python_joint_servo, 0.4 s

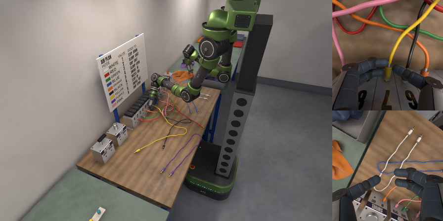R joints -5 -10 136 -40 -106 -142, 360 -277 201, -15 -10 -98, -58 82 1, 26, tips 0 -22 129, 12 21 130, -12 21 130. L joints -23 16 77 -41 -106 -76, 528 112 36, 0 4 -100, 4 100 4, 11, tips 0 18 130, 12 -7 131, -12 -13 131. Torso joints 707. Base. Camera -95 1185 969, 34 -71 -62, -91 -41 -3
right.servo_j([-0.086, -0.179, 2.371, -0.699, -1.846, -2.483])
right.gripper.move(0.026)
right.move_thumb(0.000, -0.022, 0.129)
right.move_index(0.012, 0.021, 0.130)
right.move_middle(-0.012, 0.021, 0.130)
left.servo_j([-0.400, 0.271, 1.352, -0.710, -1.848, -1.329])
left.gripper.move(0.011)
left.move_thumb(0.000, 0.018, 0.130)
left.move_index(0.012, -0.007, 0.131)
left.move_middle(-0.012, -0.013, 0.131)
torso.move(0.707)
base.move(0.000, 0.000, 0.000)

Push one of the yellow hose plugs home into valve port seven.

right.servo_j([-0.086, -0.178, 2.369, -0.699, -1.846, -2.483])
right.move_thumb(0.000, -0.023, 0.129)
left.servo_j([-0.395, 0.292, 1.326, -0.710, -1.841, -1.329])
left.gripper.move(0.000)
left.move_thumb(0.000, 0.001, 0.120)
left.move_index(0.012, 0.003, 0.124)
left.move_middle(-0.012, 0.000, 0.124)
